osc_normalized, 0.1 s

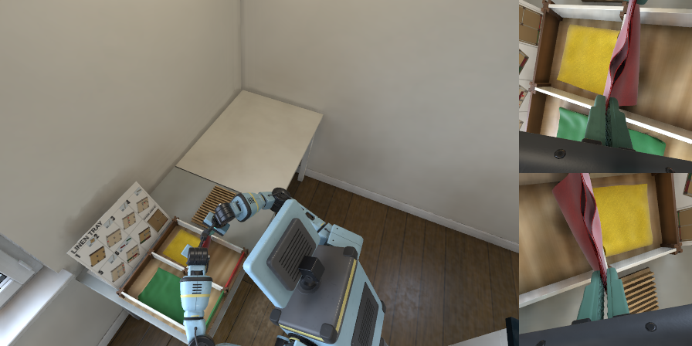R 641 -72 975, 39 13 -91, 92 1 39, 6. L 644 58 973, 40 -25 -88, -91 -1 -41, 3. Base. Camera 195 424 2191, 25 -59 -77, -90 -43 4

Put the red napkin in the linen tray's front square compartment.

[0.001, 0.000, -0.035, -0.002, 0.033, 0.001, 0.88, 0.009, -0.001, -0.034, 0.002, 0.016, 0.000, 1.00, 0.000, 0.000, 0.000]
